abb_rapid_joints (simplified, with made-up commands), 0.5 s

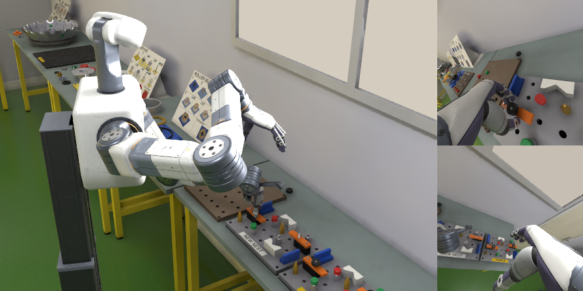R joints 108 50 -81 128 -103 93 -103, 461 -150 454, 0 0 -100, 100 0 0, 96, tips 15 -12 123, 21 106 124, 4 106 125, -13 107 122, -28 104 102. L joints 24 -1 -38 83 -24 -111 98, 520 109 59, 0 0 -100, -32 -95 0, 36, tips 15 -21 125, 24 -72 126, 7 -72 125, -10 -40 66, -22 -39 60. Torso joints 888. Base. Camera 133 -1459 1126, 14 88 -44, 99 -16 -1
T_ROB_R: MoveAbsJ [108.0,49.9,-81.2,128.4,-103.1,93.0,-102.7], v10, fine, tool0;
T_ROB_R: g_MoveTo 96.0;
T_ROB_R: Set_thumb [15.0,-11.9,123.1];
T_ROB_R: Set_index [21.1,105.6,124.2];
T_ROB_R: Set_middle [4.0,106.2,125.3];
T_ROB_R: Set_ring [-12.5,106.7,121.6];
T_ROB_R: Set_little [-28.1,104.4,102.2];
T_ROB_L: MoveAbsJ [23.6,-0.7,-37.8,83.1,-23.8,-111.4,98.4], v10, fine, tool0;
T_ROB_L: g_MoveTo 35.6;
T_ROB_L: Set_thumb [15.2,-21.2,124.5];
T_ROB_L: Set_index [24.0,-71.8,125.8];
T_ROB_L: Set_middle [6.6,-71.8,125.0];
T_ROB_L: Set_ring [-9.9,-40.0,66.0];
T_ROB_L: Set_little [-21.6,-38.7,59.8];
Set_torso [887.7];
Set_base [0.0,0.0,0.0];

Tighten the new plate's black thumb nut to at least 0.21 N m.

T_ROB_R: MoveAbsJ [107.9,50.1,-81.2,128.5,-103.2,92.8,-102.8], v10, fine, tool0;
T_ROB_L: MoveAbsJ [24.9,-5.7,-33.2,77.0,-28.1,-115.1,104.8], v50, fine, tool0;
T_ROB_L: g_MoveTo 7.4;
T_ROB_L: Set_thumb [15.3,-31.7,124.5];
T_ROB_L: Set_index [24.1,-64.9,125.9];
T_ROB_L: Set_middle [6.5,-61.7,125.8];
T_ROB_L: Set_ring [-10.0,-40.0,65.9];
T_ROB_L: Set_little [-21.3,-38.6,59.8];
Set_torso [888.7];
Set_base [0.0,-0.1,0.0];
